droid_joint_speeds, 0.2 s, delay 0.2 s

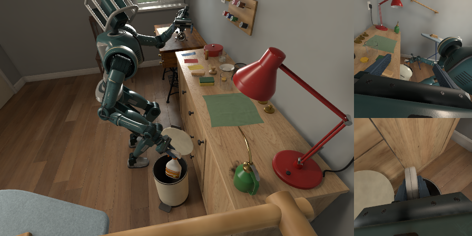R joints -33 6 33 104 -155 37 -4, 270 -495 534, 60 -32 -73, -47 -88 0, 24. L joints 61 31 -24 92 -56 88 -36, 444 86 1072, -23 -95 -23, -97 21 11, 110. Torso joints 253. Camera 233 -1217 1461, 7 75 -66, 99 -15 -6

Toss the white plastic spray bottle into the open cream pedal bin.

[0.21, 0.06, -0.22, -0.91, 0.26, -0.71, -0.33, 1.00, -0.01, 0.00, 0.00, 0.00, 0.00, 0.00, 0.00, 0.00, 0.003]
